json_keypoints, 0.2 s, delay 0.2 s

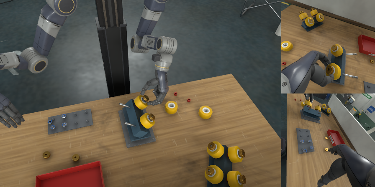R 389 -492 153, 0 0 -100, 71 70 0, 96, tips 15 -12 123, 21 106 124, 4 106 125, -13 107 122, -28 104 102. L 426 58 127, 0 -71 -70, -80 -42 43, 36, tips 14 -21 124, 24 -72 125, 6 -73 125, -10 -40 66, -22 -39 59. Base. Camera 1010 -122 870, -63 16 -76, 25 97 0
{"right": {"points": [389.3, -492.1, 273.1, 347.7, -532.3, 153.0, 430.2, -450.7, 153.1], "thumb": [15.0, -12.0, 123.1], "index": [21.1, 105.7, 124.2], "middle": [4.0, 106.2, 125.3], "ring": [-12.5, 106.7, 121.6], "little": [-28.1, 104.4, 102.2]}, "left": {"points": [425.9, 143.4, 210.9, 403.3, 46.0, 138.8, 448.3, 69.7, 114.7], "thumb": [14.3, -21.3, 123.9], "index": [23.7, -72.3, 124.8], "middle": [6.0, -72.9, 125.0], "ring": [-10.0, -40.2, 65.7], "little": [-21.7, -39.3, 59.2]}, "base": [0.0, 0.0, 0.000]}

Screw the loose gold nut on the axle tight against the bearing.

{"right": {"points": [389.3, -492.4, 272.9, 347.7, -532.6, 152.8, 430.1, -451.0, 152.9]}, "left": {"points": [426.2, 141.9, 212.2, 411.3, 39.7, 144.9, 440.8, 73.6, 110.7], "thumb": [14.4, -21.1, 123.9], "index": [23.7, -72.8, 124.8], "middle": [5.9, -72.6, 124.9], "ring": [-10.0, -40.2, 65.9], "little": [-21.1, -39.3, 58.3]}, "base": [0.1, -0.1, 0.000]}
